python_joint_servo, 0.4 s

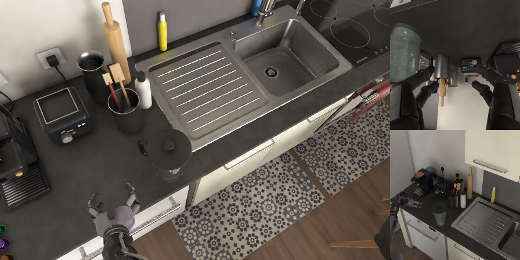R joints 10 17 43 -43 -57 -31, 688 -258 198, 43 -66 -61, 83 56 -1, 71, tips 18 -45 146, 18 42 147, -18 42 147, -18 -42 147. Torso joints 889. Camera 471 -113 999, 5 -46 -89, -97 -24 7
arm.servo_j([0.177, 0.017, 0.043, -0.751, -1.000, -0.543])
arm.gripper.move(0.071)
arm.move_thumb(0.018, -0.045, 0.146)
arm.move_index(0.018, 0.042, 0.147)
arm.move_middle(-0.018, 0.042, 0.147)
arm.move_ring(-0.018, -0.042, 0.147)
torso.move(0.889)

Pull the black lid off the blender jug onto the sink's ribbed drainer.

arm.servo_j([0.202, 0.007, 0.032, -0.976, -1.082, -0.324])
arm.gripper.move(0.060)
arm.move_thumb(0.018, -0.041, 0.146)
arm.move_index(0.018, 0.040, 0.147)
arm.move_middle(-0.018, 0.040, 0.147)
arm.move_ring(-0.018, -0.040, 0.147)
